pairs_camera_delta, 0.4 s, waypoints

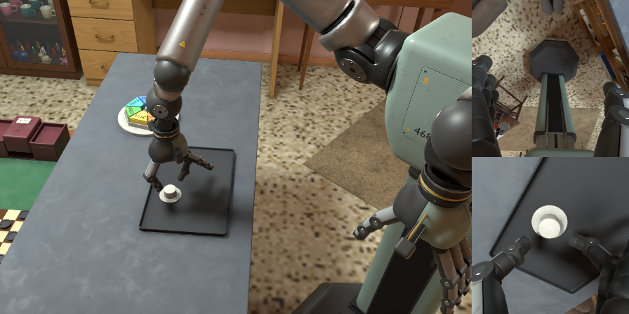R -162 58 1090, -4 75 66, 80 -37 47, 43, tips 0 -32 144, 23 99 133, 0 29 146, -23 102 129. L 244 150 628, -3 75 67, -70 -49 51, 126, tips 0 76 145, 23 -74 147, 0 -74 147, -23 -74 147. Base. Camera 836, 4 -75 -67

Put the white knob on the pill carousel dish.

R: position x=-1 y=+2 z=+2 rotation rx=-0.2 ry=+0.0 rz=-0.1 grip=+1 thumb thumb_x=+0 thumb_y=+1 thumb_z=+0 index index_x=+0 index_y=+4 index_z=-4 middle middle_x=+0 middle_y=+1 middle_z=+0 ring ring_x=+0 ring_y=+1 ring_z=+0 | L: position x=+0 y=+0 z=+0 rotation rx=+0.0 ry=-0.1 rz=+0.1 | base forward=+0 left=+0 turn_left=+0.0
